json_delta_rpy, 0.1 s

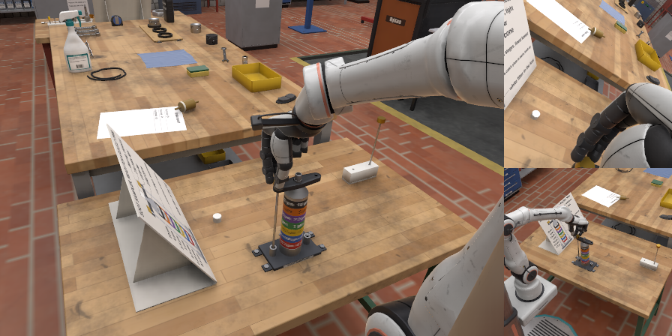R 517 -3 255, 0 1 -100, 100 -7 0, 11, tips 22 50 176, 34 76 178, 9 89 178, -15 61 79, -31 59 72. Base. Camera -100 295 725, 78 -30 -55, -34 -94 3

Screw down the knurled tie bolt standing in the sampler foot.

{"arm": {"position": {"x": 0.2, "y": -0.4, "z": 0.0}, "rotation": {"roll": 0.1, "pitch": 0.2, "yaw": -4.0}, "grip": 0.00}}
